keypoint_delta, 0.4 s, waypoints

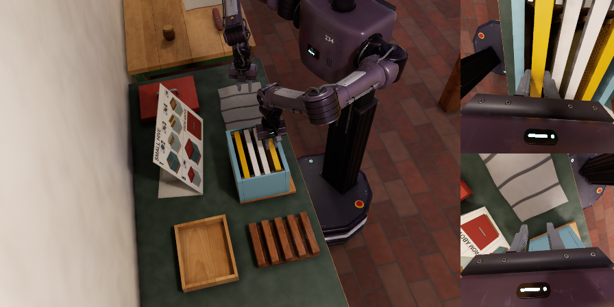R -54 1277 1298, 1 100 0, 98 0 -19, 35. L 42 1337 1029, 0 100 0, -98 0 -17, 22. Base. Camera 1519, -7 80 60, 100 9 0

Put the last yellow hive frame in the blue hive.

R500500500 L500521500521499503479499496 B500500500
